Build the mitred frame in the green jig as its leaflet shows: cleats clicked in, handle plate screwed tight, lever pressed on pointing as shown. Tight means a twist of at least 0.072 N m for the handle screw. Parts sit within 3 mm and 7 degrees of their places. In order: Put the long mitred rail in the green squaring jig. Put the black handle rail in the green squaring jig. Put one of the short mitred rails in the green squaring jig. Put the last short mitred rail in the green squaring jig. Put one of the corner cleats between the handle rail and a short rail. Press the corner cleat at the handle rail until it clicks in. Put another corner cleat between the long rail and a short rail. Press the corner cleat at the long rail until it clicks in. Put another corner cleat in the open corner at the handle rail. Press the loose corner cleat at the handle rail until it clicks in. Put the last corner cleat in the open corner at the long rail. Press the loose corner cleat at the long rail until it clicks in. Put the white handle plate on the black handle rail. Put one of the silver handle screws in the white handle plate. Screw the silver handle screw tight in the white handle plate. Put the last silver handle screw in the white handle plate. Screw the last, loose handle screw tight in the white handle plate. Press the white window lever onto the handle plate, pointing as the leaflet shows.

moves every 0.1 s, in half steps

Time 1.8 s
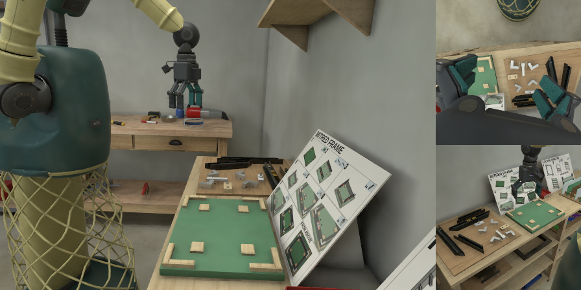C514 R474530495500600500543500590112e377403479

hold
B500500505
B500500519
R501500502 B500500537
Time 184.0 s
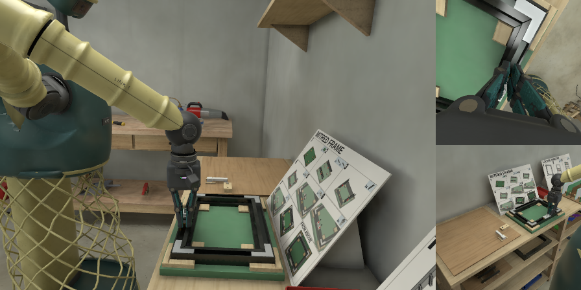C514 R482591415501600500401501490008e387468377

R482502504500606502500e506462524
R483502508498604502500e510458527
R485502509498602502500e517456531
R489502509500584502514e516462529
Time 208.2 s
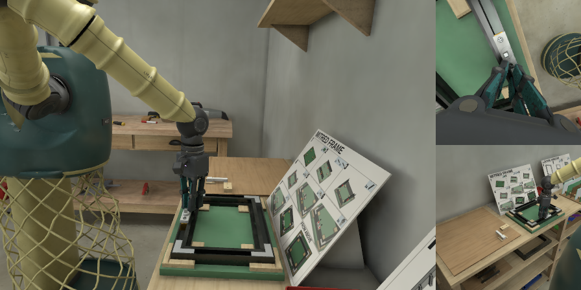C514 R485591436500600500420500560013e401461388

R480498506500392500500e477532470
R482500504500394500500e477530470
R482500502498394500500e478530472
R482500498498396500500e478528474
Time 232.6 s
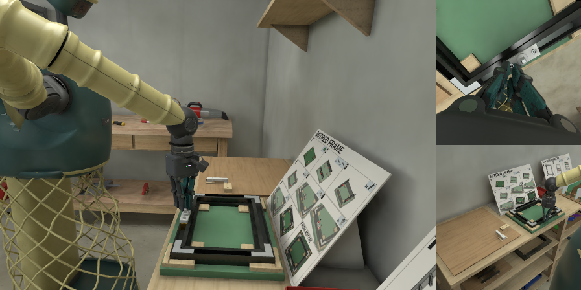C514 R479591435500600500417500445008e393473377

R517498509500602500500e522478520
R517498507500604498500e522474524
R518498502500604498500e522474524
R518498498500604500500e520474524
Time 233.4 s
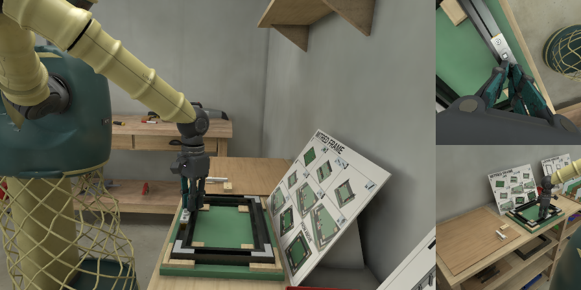C514 R485591435500600500435500576014e401463386

hold
R498500500500490500500
R493500507500448500500
R487498511498410500500e486524479
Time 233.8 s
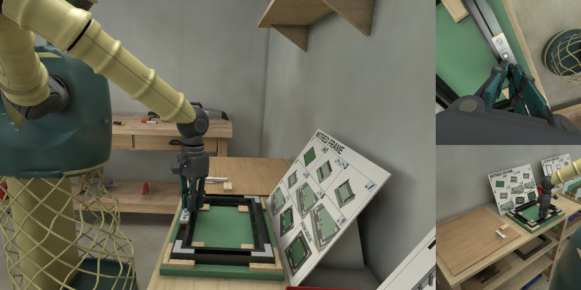C514 R485591435500600500424500565014e400464385

R483498509498396500500e480530474
R482500506500396500500e480526476
R482500502500396500500e478524476
R482498498500396500500e476526476
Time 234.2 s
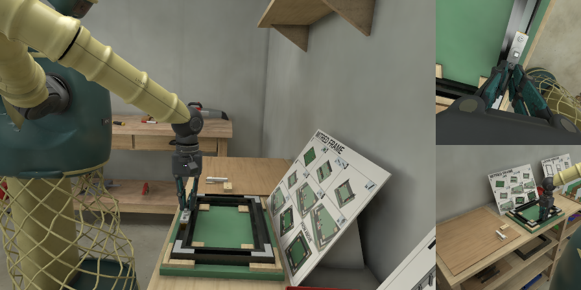C514 R481591436500600499400500491014e396470380

R482500496500396500500e476526478
R483502493500400500493e478524480
R489502493500432502500e485518485
R496500496500472500500
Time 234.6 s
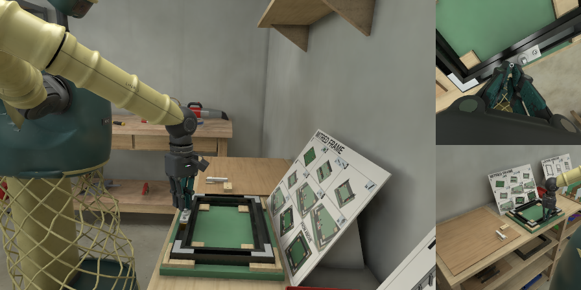C514 R478591435500600500429500430008e391475375

hold
R500500502500502500500
R504500506500532502497
R511500509500572500500e519482516
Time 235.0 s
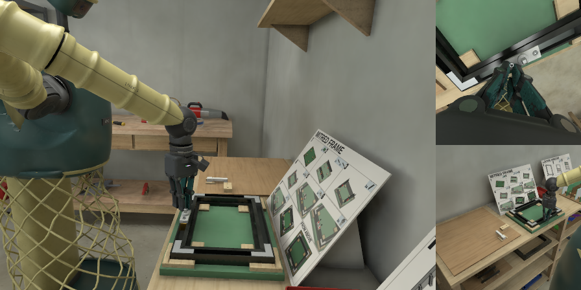C514 R478591435500600500424500435008e391474376

R515500511500596500500e524480520
R517500507500602500500e524478522
R518500504500604500500e524476522
R518500500500604498500e522476522
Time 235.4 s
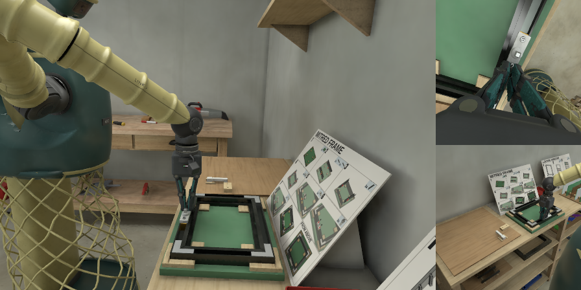C514 R482591436500600500400500504008e397469381

R518500496500604498500e518474523
R515500493500606498500e516474523
R511500491500592500500e512476521
R504500496500548500500e505486512
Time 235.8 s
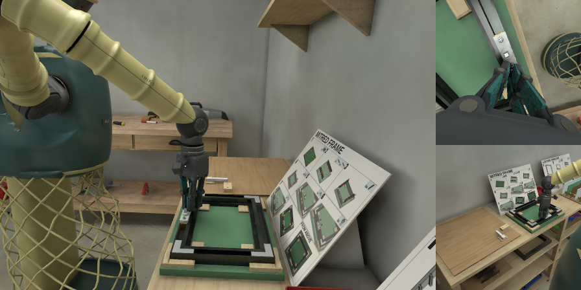C514 R485591435500600500426500568008e400464385

hold
R498500500
hold
R498500500500500500506
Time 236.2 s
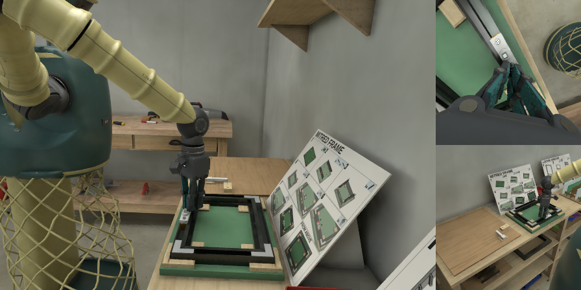C514 R485591435500600500436500577008e401463386

hold
hold
hold
R498500504498482500500
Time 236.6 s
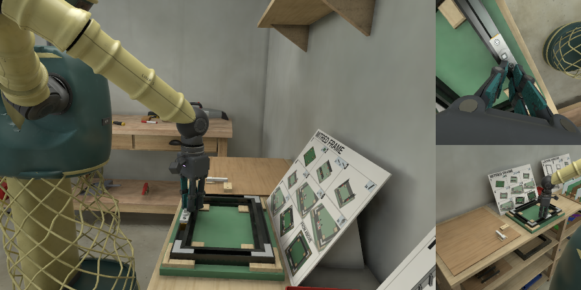C514 R485591435500600500436500577014e400463386

R493500509500440500500e493514487
R487498511500406500500e484526475
R483498508500394500500e480528474
R482500504500396500500e478526476
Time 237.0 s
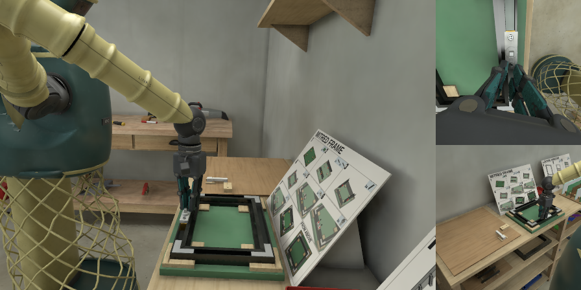C514 R482591436500600500403500526014e398468382

R482500502500396500500e478526478
R484500499500396500500e478526478
R484500495500398500500e478526478
R485502493500406500486e480524480
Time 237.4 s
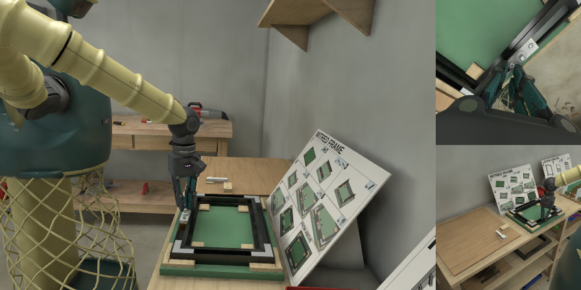C514 R479591436500600500414500449014e393474377

R492502495498440500500e489514489
R498502498498478500500
hold
R502500502500506500500
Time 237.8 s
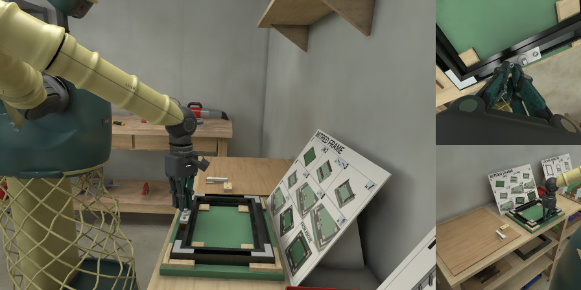C514 R478591435501600499431500428008e391475375

R506500505502540500500
R511500511502578500500e519482516
R515500511500596500500e524480520
R517500507500602500500e524478522
